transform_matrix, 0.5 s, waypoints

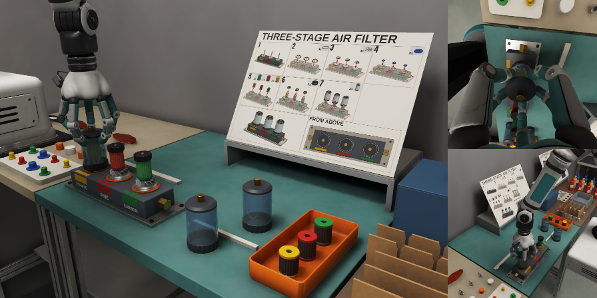R 385 168 127, -1 -1 -100, 65 -76 0, 47, tips 0 -33 146, 28 -9 145, 18 24 146, -19 26 146, -34 -8 146. Base. Camera -79 -615 391, 72 61 -33, 64 -77 -3
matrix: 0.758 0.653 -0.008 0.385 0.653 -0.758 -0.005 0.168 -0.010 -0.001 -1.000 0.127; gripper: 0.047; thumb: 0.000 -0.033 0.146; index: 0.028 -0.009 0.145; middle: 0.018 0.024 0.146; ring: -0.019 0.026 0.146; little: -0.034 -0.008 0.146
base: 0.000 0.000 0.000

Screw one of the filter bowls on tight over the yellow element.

matrix: 0.744 0.669 -0.004 0.382 0.669 -0.744 0.000 0.167 -0.003 -0.002 -1.000 0.128; gripper: 0.051; thumb: 0.000 -0.035 0.146; index: 0.031 -0.009 0.145; middle: 0.019 0.025 0.146; ring: -0.020 0.028 0.146; little: -0.036 -0.009 0.146
